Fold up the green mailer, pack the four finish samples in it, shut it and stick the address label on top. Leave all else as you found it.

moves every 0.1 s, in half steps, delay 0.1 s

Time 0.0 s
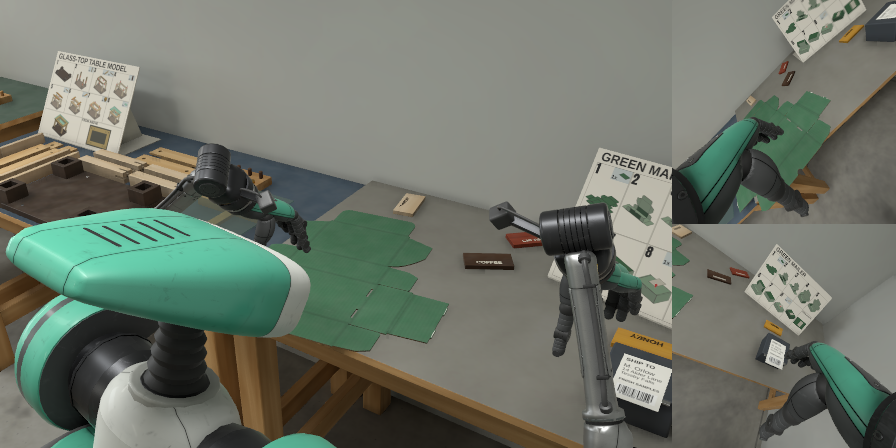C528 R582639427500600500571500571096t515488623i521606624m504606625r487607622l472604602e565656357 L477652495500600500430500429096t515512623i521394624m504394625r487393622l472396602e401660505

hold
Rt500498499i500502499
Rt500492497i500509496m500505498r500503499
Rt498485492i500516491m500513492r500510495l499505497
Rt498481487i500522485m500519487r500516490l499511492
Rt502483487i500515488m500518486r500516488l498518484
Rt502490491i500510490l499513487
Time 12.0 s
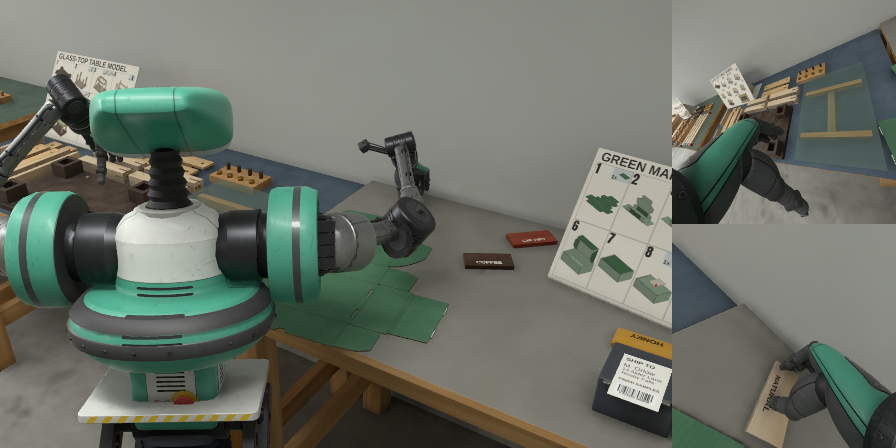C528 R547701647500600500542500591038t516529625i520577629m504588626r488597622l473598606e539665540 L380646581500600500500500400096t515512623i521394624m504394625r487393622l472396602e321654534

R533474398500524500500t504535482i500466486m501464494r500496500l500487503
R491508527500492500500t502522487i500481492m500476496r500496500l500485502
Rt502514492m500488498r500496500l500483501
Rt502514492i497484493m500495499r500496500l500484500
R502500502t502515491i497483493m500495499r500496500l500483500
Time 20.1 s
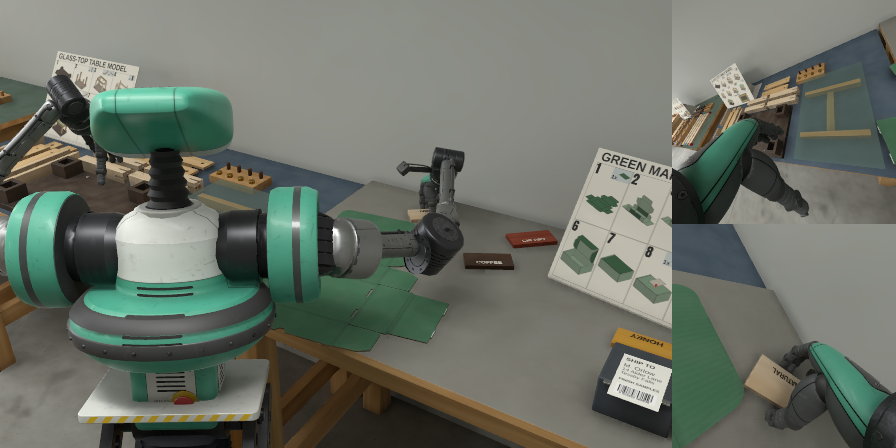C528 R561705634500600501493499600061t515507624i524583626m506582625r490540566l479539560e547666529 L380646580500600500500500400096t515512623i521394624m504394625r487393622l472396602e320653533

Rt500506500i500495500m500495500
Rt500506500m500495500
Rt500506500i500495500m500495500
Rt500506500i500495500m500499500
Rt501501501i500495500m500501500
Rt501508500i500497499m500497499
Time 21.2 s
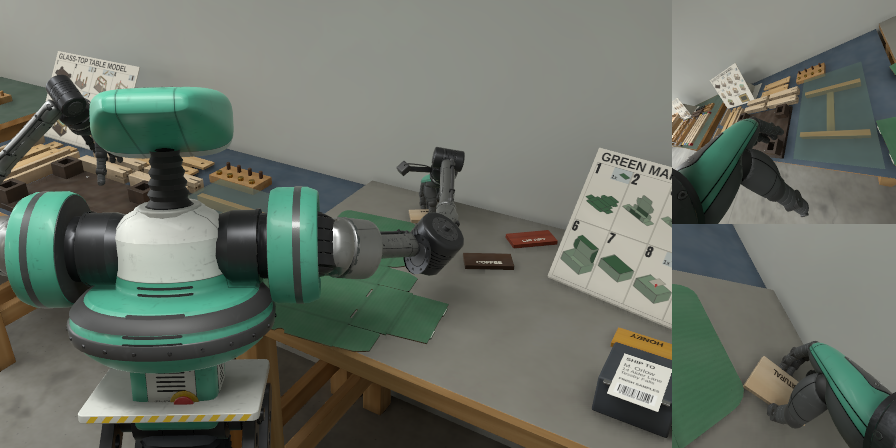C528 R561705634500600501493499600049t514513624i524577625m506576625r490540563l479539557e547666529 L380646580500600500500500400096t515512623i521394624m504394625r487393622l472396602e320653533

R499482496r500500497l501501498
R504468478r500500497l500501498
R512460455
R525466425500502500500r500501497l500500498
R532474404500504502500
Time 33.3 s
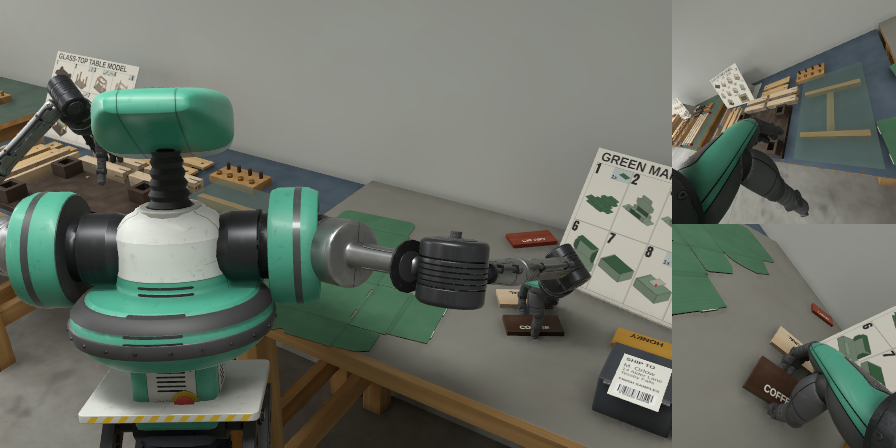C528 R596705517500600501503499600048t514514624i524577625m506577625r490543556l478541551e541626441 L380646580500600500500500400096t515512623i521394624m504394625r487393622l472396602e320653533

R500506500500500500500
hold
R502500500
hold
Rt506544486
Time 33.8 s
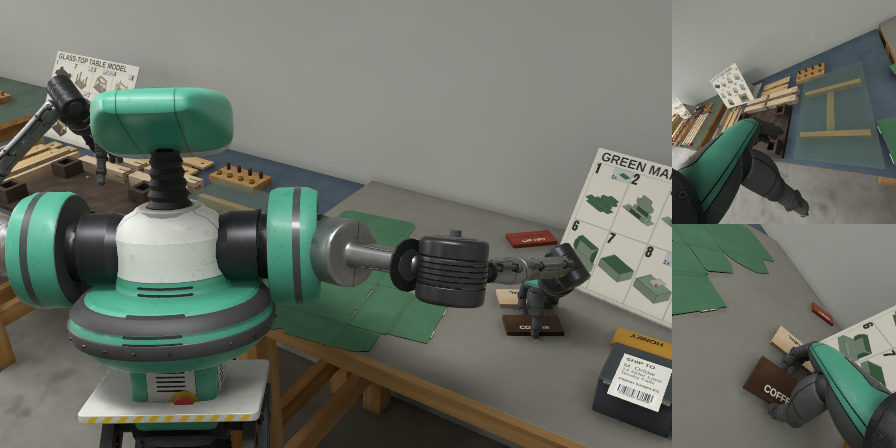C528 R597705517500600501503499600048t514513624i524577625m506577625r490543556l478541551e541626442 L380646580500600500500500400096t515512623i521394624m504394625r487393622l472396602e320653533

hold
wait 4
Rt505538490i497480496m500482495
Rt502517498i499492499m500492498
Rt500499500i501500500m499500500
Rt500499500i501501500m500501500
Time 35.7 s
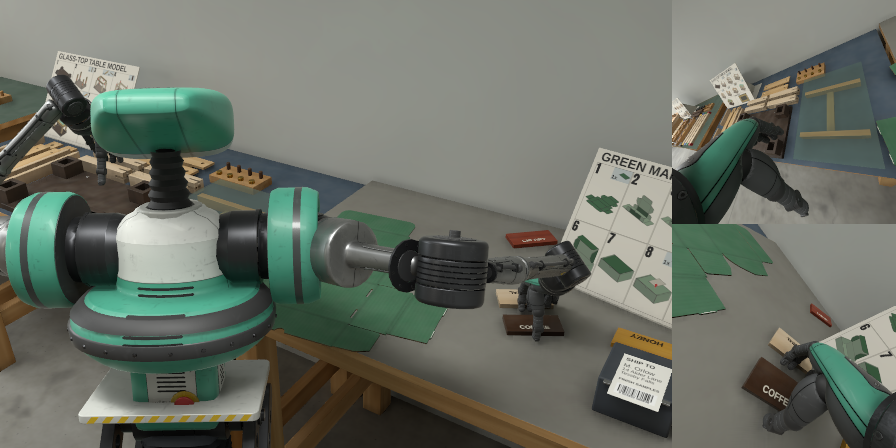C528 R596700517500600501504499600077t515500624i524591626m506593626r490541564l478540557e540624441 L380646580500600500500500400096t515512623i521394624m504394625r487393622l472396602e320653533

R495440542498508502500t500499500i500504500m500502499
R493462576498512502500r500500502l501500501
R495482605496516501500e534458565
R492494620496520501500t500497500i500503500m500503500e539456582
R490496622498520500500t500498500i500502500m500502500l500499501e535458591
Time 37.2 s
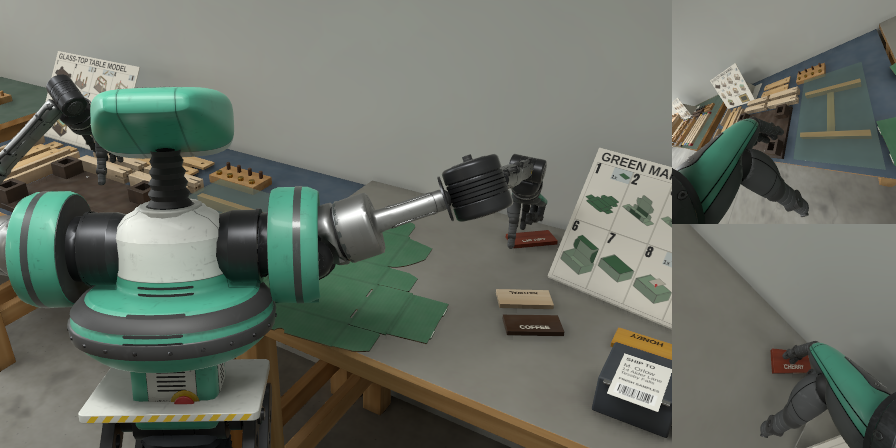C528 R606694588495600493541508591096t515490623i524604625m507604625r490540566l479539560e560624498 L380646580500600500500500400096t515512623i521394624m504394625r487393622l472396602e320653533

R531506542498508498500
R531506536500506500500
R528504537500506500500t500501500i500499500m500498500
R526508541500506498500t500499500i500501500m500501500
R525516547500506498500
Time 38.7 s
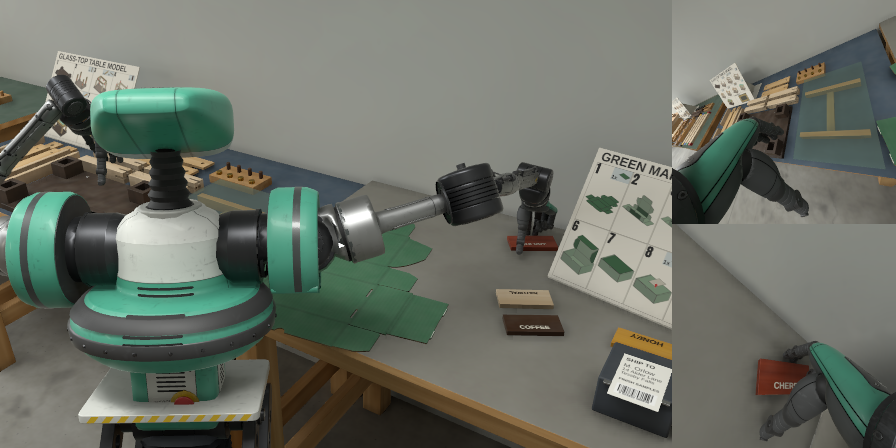C528 R611703591495600493548509587096t514488623i524605624m507607625r490540566l479539560e560630505 L380646580500600500500500400096t515512623i521394624m504394625r487393622l472396602e320653533

R475498465
R476498463
R477494466
R483486469
R491470480500496500500t501502501i500498501m500497500
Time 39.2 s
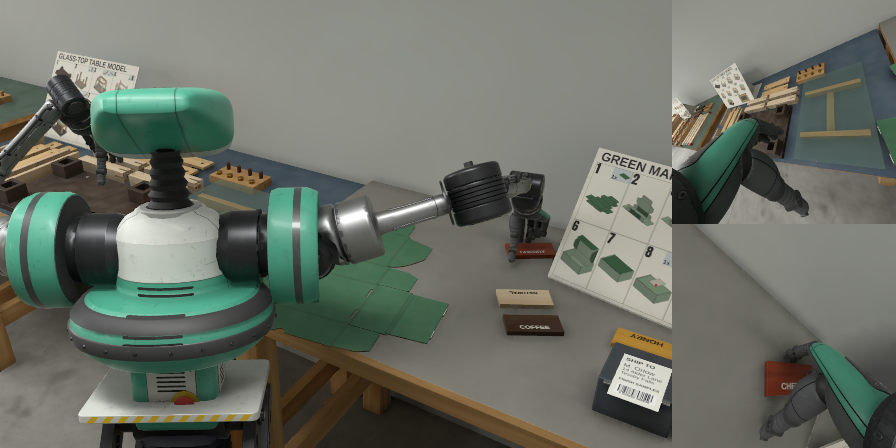C528 R605702583495600493548509587096t515488623i524605624m507607625r490540566l479539560e559622496 L380646580500600500500500400096t515512623i521394624m504394625r487393622l472396602e320653533

R503450492502486498500
R510442504507470497500t500507501i500493501m500495500
R509444510511452498500t500505501i500495500m500495500
R504454513512448498500t500506501i500498500m500495500
R498466512511458498500m500495500
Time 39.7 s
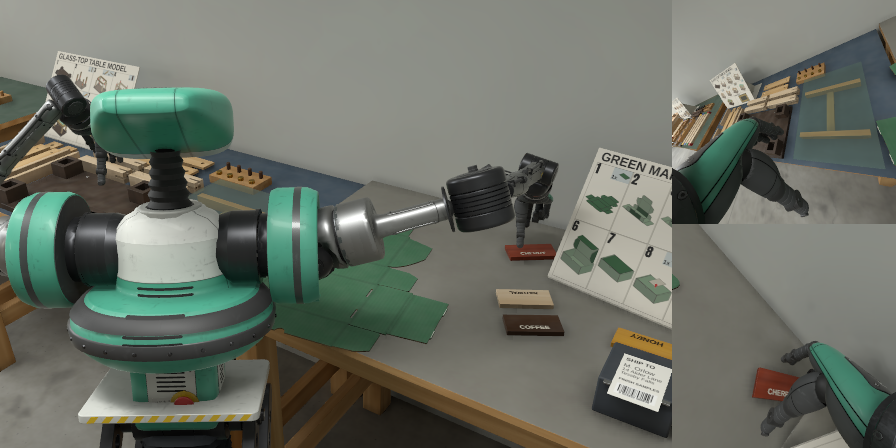C528 R607689584498600499521502598089t515494624i524595627m507600625r490540566l479539560e561626491 L380646580500600500500500400096t515512623i521394624m504394625r487393622l472396602e320653533

R497480508507474497500i500504498m500495500
R497490504i500504498
Ri500504498
Rt500500499i500509498
Rt500501500i500507498m500498500
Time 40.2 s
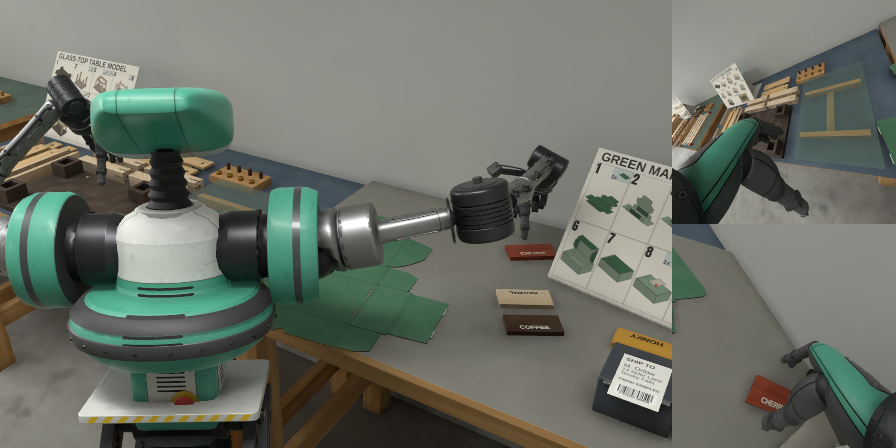C528 R606686585500600501509499600084t515497625i523596627m506595625r490540566l479539560e561629491 L380646580500600500500500400096t515512623i521394624m504394625r487393622l472396602e320653533

Rt500515502i500499500m500491500r500500498l500501498
Rt500502500i500500499m500500501r500500499l500501500
Ri501502499m500503500
R500502500i501505498m500505500r500500501l500500501
R506514499500494500500i501505498
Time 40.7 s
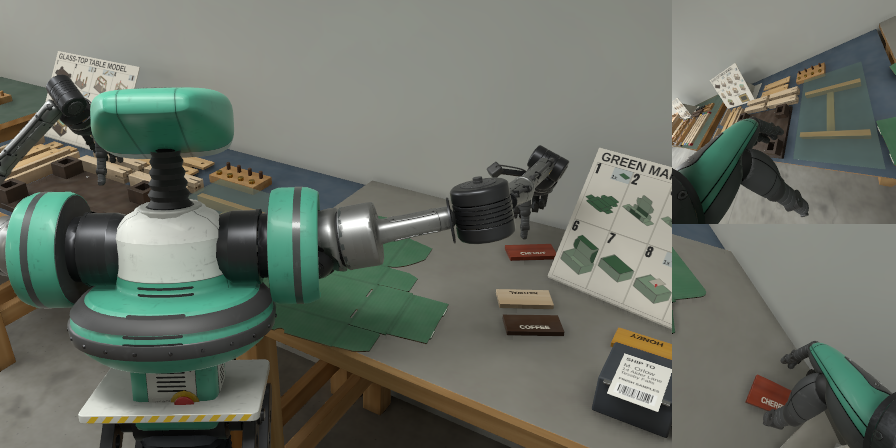C528 R606687585500600501509499600080t515500625i523595627m507595625r490540566l478540560e561629491 L380646580500600500500500400096t515512623i521394624m504394625r487393622l472396602e320653533

R512530500500490500500i500502498m500499500
R518548501500486500500t500501500i500502499
R520560501500486500500t500515501m500492500r500500498l501500499
R514560500500490500500t500500499i500502499m499500500r500499500l501500500
R504552501t500497499i500499499m500502500
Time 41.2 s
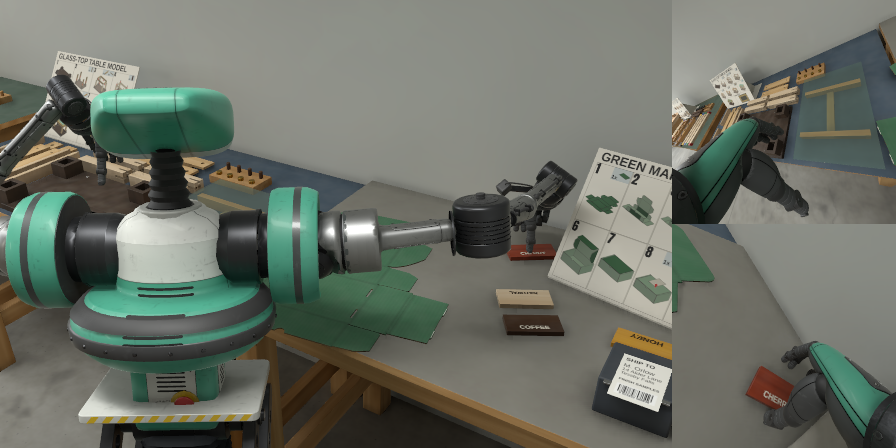C528 R610699585499600501499499600071t515507625i524597626m506590625r490540565l479539559e562640496 L380646580500600500500500400096t515512623i521394624m504394625r487393622l472396602e320653533

R500540500m500504500r500500501
R498530500t500498500m500501500
R500516498t500499500i500498500
hold
hold
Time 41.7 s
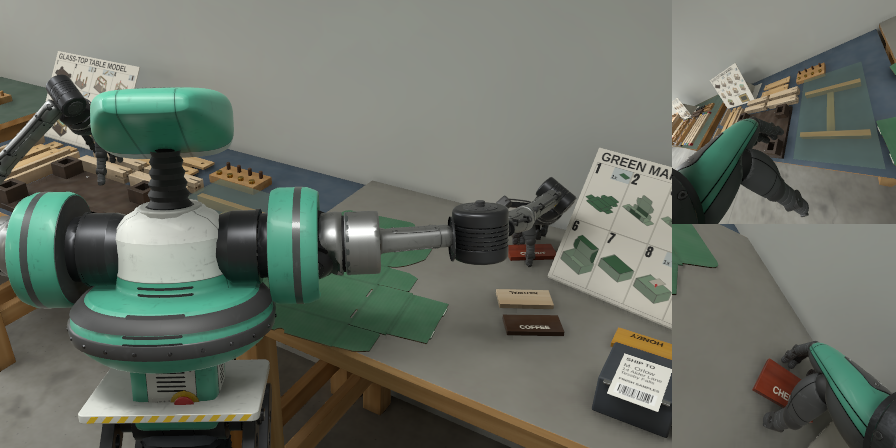C528 R610705585500600502499498600078t515500624i523594626m506594625r490540566l479539560e562642497 L380646580500600500500500400096t515512623i521394624m504394625r487393622l472396602e320653533

Rt500502500i500498500m500498500
Rt500505500i500496500m500495500
Ri500496500
R500504500t500506500i500496500m500495500
Rt500506500i500496500m500495500
Rt500506500i500496500m500495500
Rt500506500i500495500m500495500
Rt500506500i500495500m500495500
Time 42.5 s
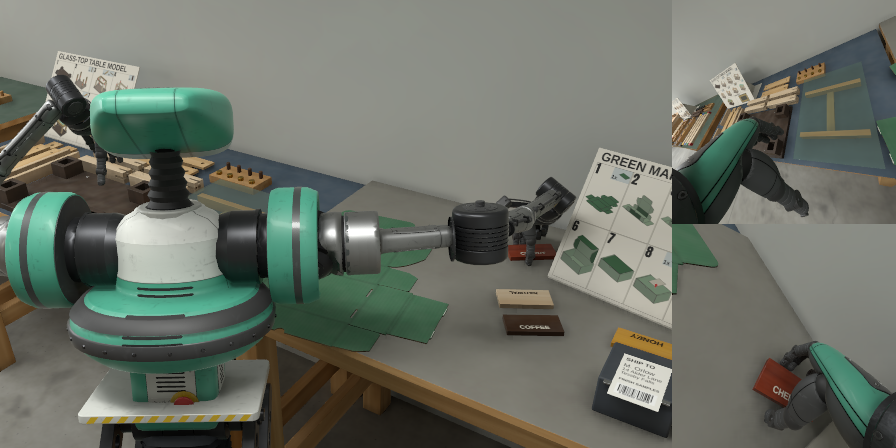C528 R610705585500600501499499600067t515505624i523586625m506587625r490540566l479539560e562642497 L380646580500600500500500400096t515512623i521394624m504394625r487393622l472396602e320653533

Rt500506500i500495500m500495500
Rt500506500i500495500m500495500
Rt500506500i500495500m500495500
Rt500506500i500495500m500495500
Rt500506500i500495500m500495500
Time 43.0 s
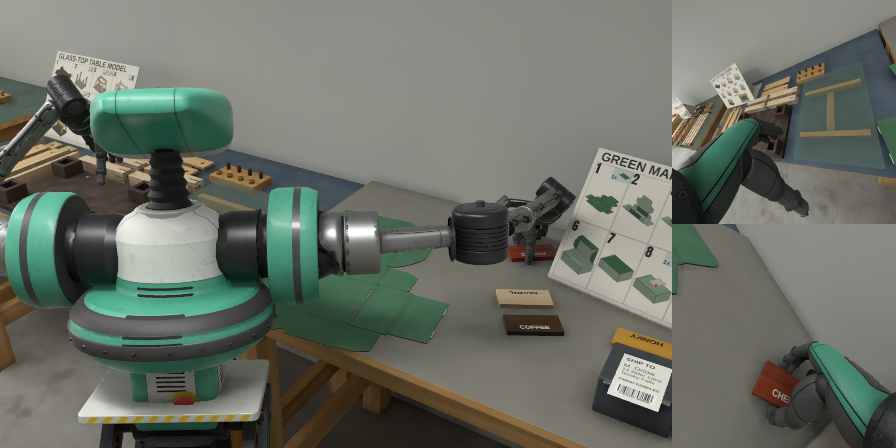C528 R610705585500600501499499600055t515509624i523579626m506580625r490540566l479539560e562642497 L380646580500600500500500400096t515512623i521394624m504394625r487393622l472396602e320653533

Rt500506500i500495500m500495500
Rt500501500i500498500m500501500
Rt501516499i500494499m500494499r500500499l500500499
Rt502532494i499486497m500487496r500500497l500500497
Rt504545487i498479495m499480493
Rr500500497
Rt504545487i498478495m499479494r500500497l501500498
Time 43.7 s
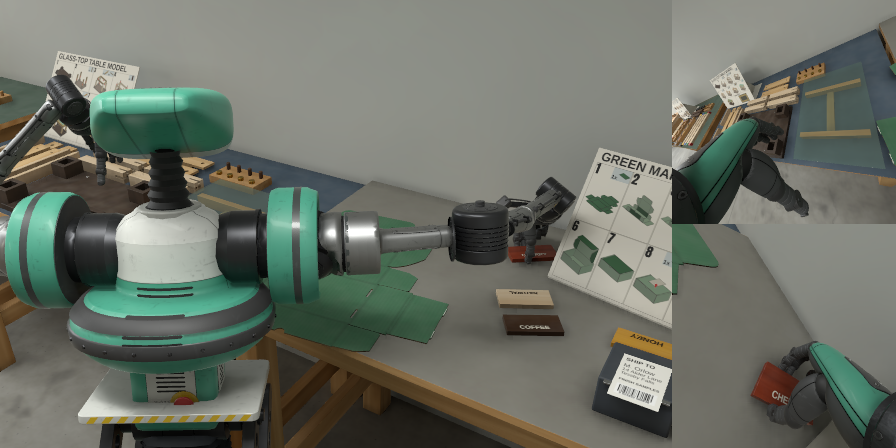C528 R610705585500600501499499600049t515512624i524576625m506577625r490540563l479540557e562642497 L380646580500600500500500400096t515512623i521394624m504394625r487393622l472396602e320653533

R498494502l501501498
R494480501t504544486r500500497l500501498
R482460501m500479493r500500497l500500498
R461444502
R429438502r500501497l500500498
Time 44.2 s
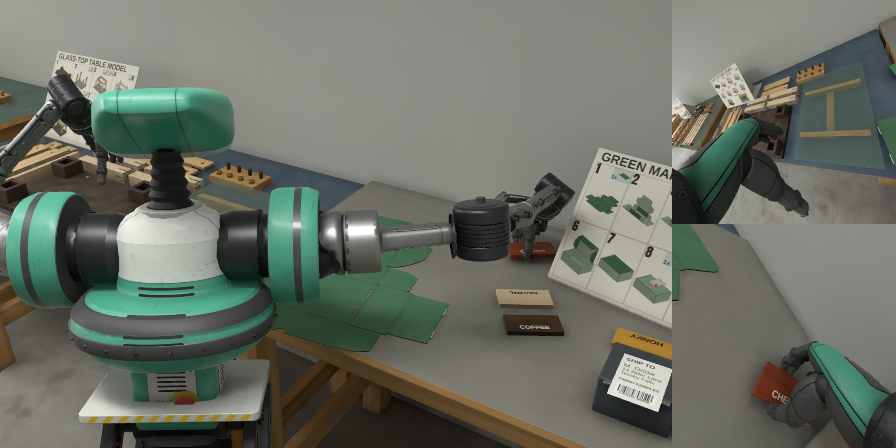C528 R608700586500600501499499600048t515513624i524576625m506577625r491540559l479540554e562636494 L380646580500600500500500400096t515512623i521394624m504394625r487393622l472396602e320653533

R402442506500498500500e484410465
R385454511500492500500e482422473
R379464518500486500500i498477494r499501499l500501499e484444485
R378472526500478502500e490468498
R377478534500472502500e494486509
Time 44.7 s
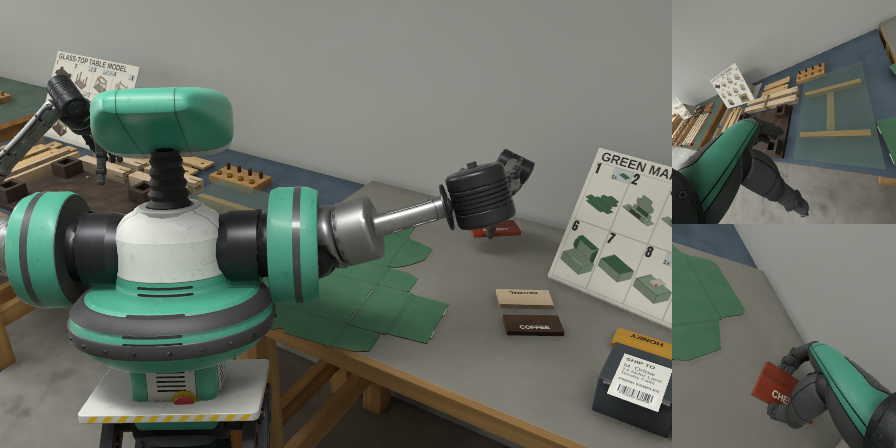C528 R581688589501600501492499600048t515513624i524576625m506577625r490541557l478541552e558618488 L380646580500600500500500400096t515512623i521394624m504394625r487393622l472396602e320653533

R374482540500468502500r500502499l500501499
R371484541500466500500
R371484541502466500500e506520536
R374486540502466500500e503518541
R385488535502468502500e498510548
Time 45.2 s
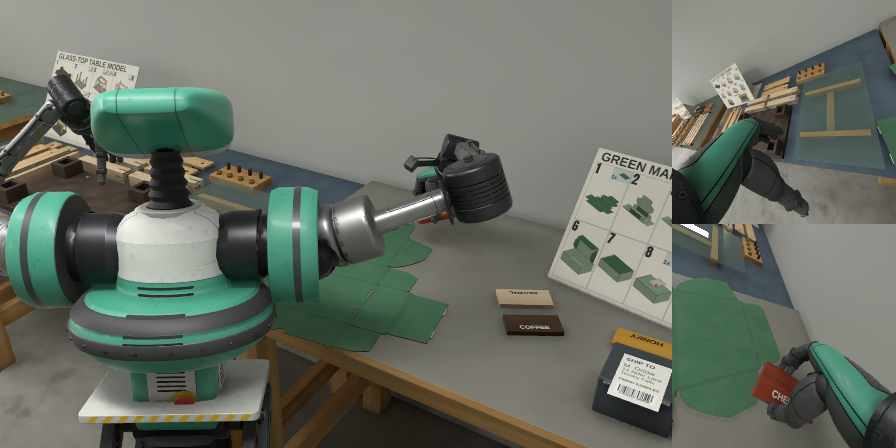C528 R548683599500600501464499593048t515513624i524576625m507577625r490543556l478542551e559620496 L380646580500600500500500400096t515512623i521394624m504394625r487393622l472396602e320653533

R398490529500474502500
R425488522500480502500
R453492514502488500500
R479494507502494500500
hold
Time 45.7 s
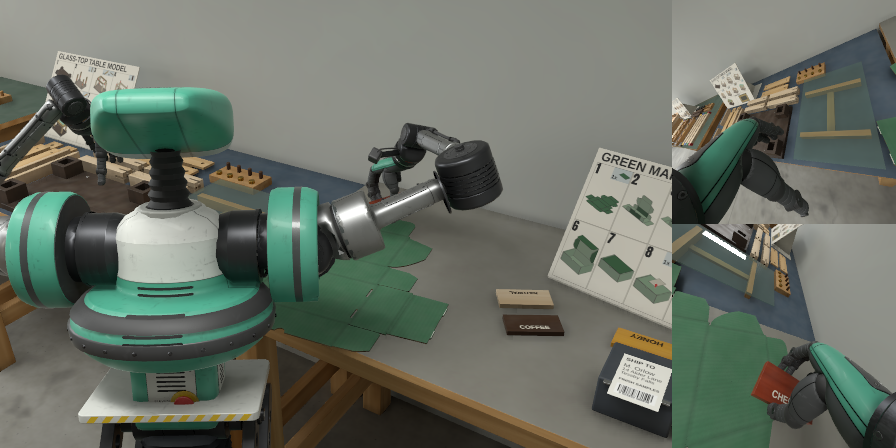C528 R528681605500600501447500585048t515513624i524576625m507577625r490543556l478542551e557618505 L380646580500600500500500400096t515512623i521394624m504394625r487393622l472396602e320653533

hold
R502500500
hold
hold
B499500497
B494498489
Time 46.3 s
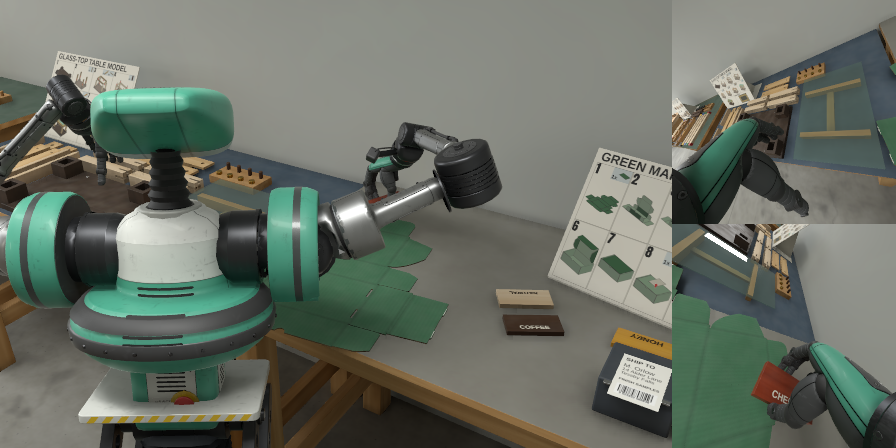C528 R528681605500600501447499585048t515513624i524576625m507577625r490543556l478542551e557619505 L380646580500600500500500400096t515512623i521394624m504394625r487393622l472396602e320653533

B486495476
B477493462
B470492449
L503496492502500500500 B465490438
B460489430
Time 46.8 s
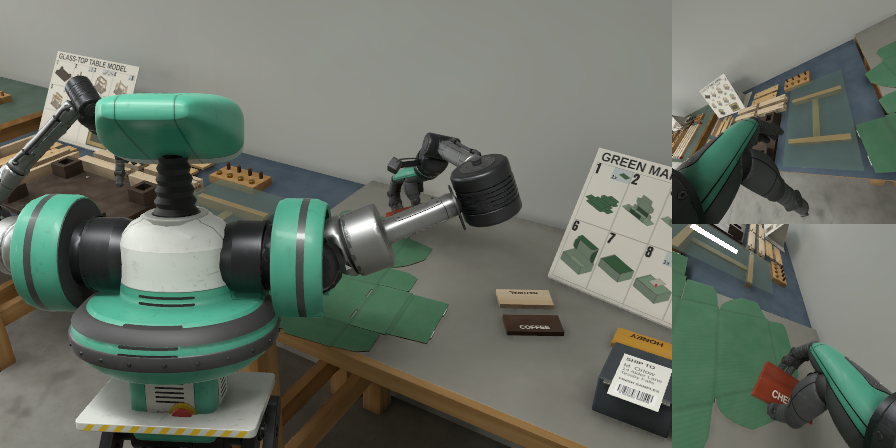C528 R547681582500600501458499591048t515513624i524576625m507577625r490543556l478542551e564618474 L397646576500600500487500401096t515512623i521394624m504394625r487393622l472396602e334653537

B457489425
B455488422
R498496498502500500500 B455488422
B456488424
B460490430
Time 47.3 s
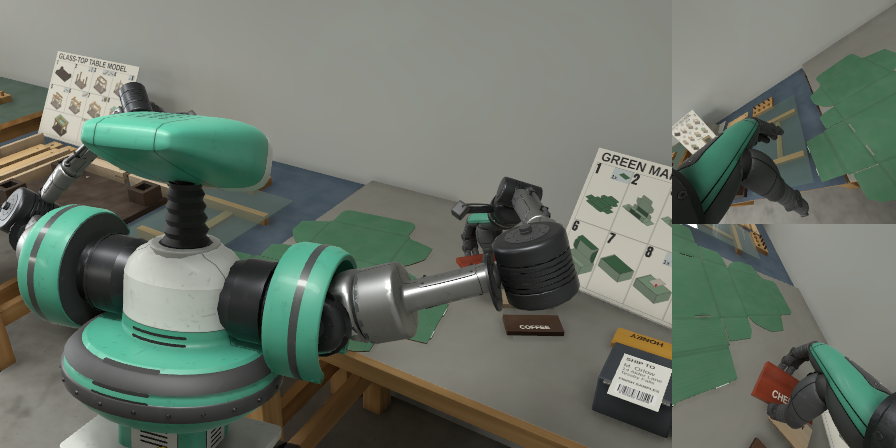C528 R577681525500600502484498599048t515513624i524576625m507577625r490543556l478542551e564619415 L431646559500600501461501408096t515512623i521394624m504394625r487393622l472396602e360653539

B465490438
B471492449
B478493461
B486496475
R499500504498500500500 B493498489
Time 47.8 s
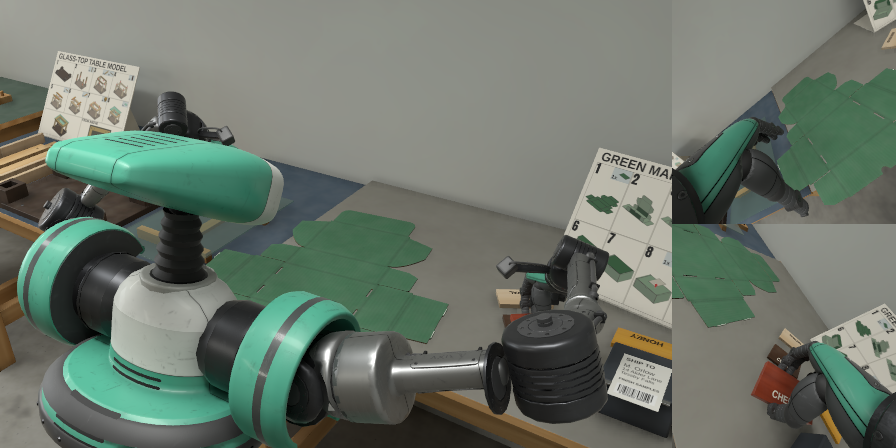C528 R589681481500600502503498600048t515513624i524576625m507577625r490543556l478542551e557619380 L451646542500600501445501417096t515512623i521394624m504394625r487393622l472396602e376653536

L499502506
hold
Rt505544486
hold
hold
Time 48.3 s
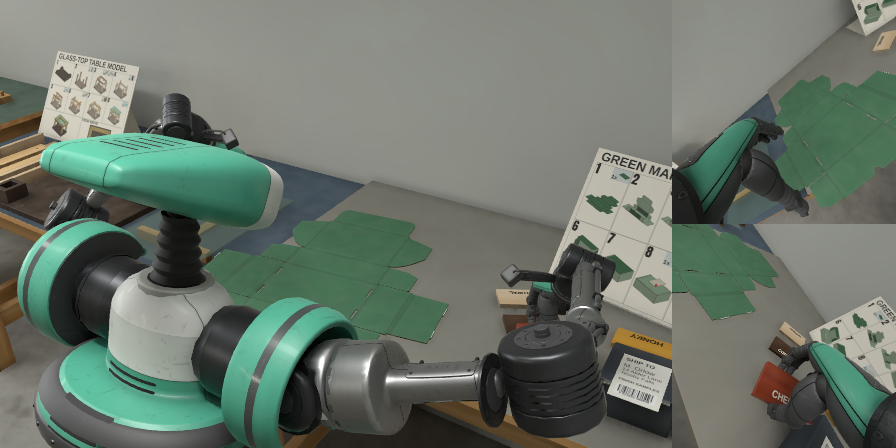C528 R589681479500600501504499600048t515513624i524576625m507577625r490543556l478542551e556619380 L452646542500600500444501417096t515512623i521394624m504394625r487393622l472396602e376653536

hold
hold
hold
hold
R502510512
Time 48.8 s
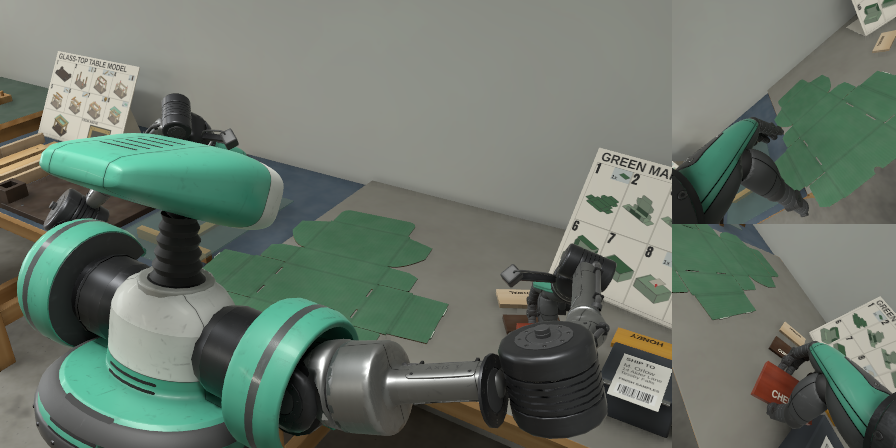C528 R589681479500600501504499600048t516513624i524576625m507577625r490543556l478542551e556619380 L452646541500600501444501417096t515512623i521394624m504394625r487393622l472396602e376653536

R503524529
R505544552
R507556564500500500500
R508566560
R508564546
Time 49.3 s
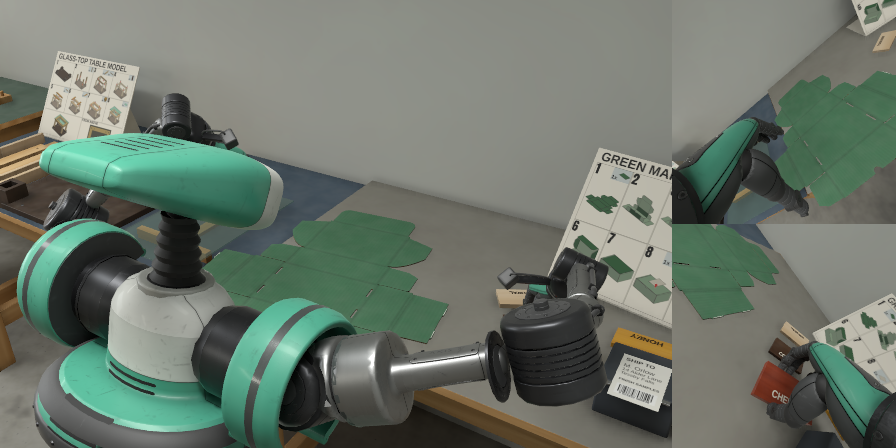C528 R590691490500600500503500600048t516513624i524576625m507577625r490543556l478542551e560618395 L452646542500600501444501417096t515512623i521394624m504394625r487393622l472396602e376653536

R508556526
R506548511
R504534503
R500522498
R500510498
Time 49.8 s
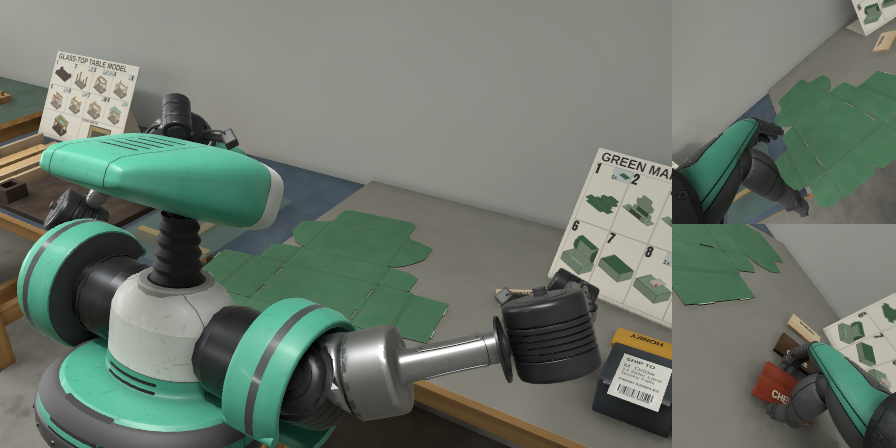C528 R592704495500600501504499600048t516513624i524576625m507577625r490543556l478542551e562622401 L452646541500600501444501417096t515512623i521394624m504394625r487393622l472396602e376653536

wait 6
Rt502534492i498483496m499484495
Rt501512499i499494499m500494499
Rt500499500i500501500m500501500
Rt500499500i500501500
Rt500499500i500502500m500502500
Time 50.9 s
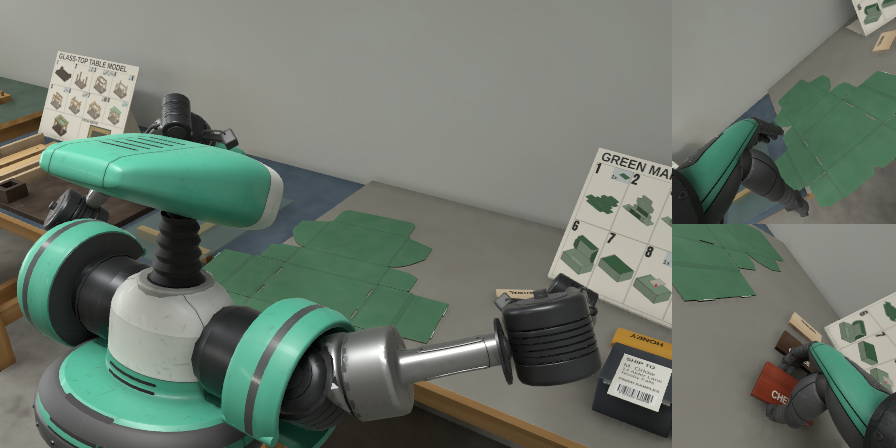C528 R592705495500600501504499600053t516510624i524578625m506578625r490543556l478542551e563623401 L452646541500600501444501417096t515512623i521394624m504394625r487393622l472396602e376653536

Rt500499500i500502500m500502500
Rt500495499i500506500m500506500r500499502l500499501
R500494500t500492499i500511500m500513500r500498504l501498503
R500484500t500498500i500505500m500509500r500497505l501498506
R496454499t499497501i500506500m500509500r500499506l500499504e493476495
R490426500t499504501i500497500m500497500r500499507l500499506
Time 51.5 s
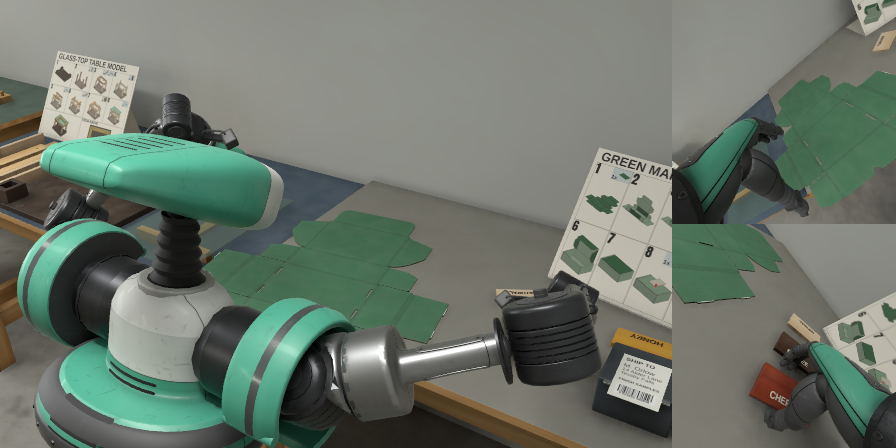C528 R592701495500600501504499600069t515504624i524587626m507590625r490540561l478540556e562621400 L452646542500600500444501417096t515512623i521394624m504394625r487393622l472396602e376653536

R473416506500504500500t500506500m500495500
R454426508498506500500t500508500i500493500m500493500
R439434514498508500500t500511500i500490500m500490500
R433438515498510500500t500511500i500494500m500488500
R431442515500512502500t500510500i500491500m500488500e461434506
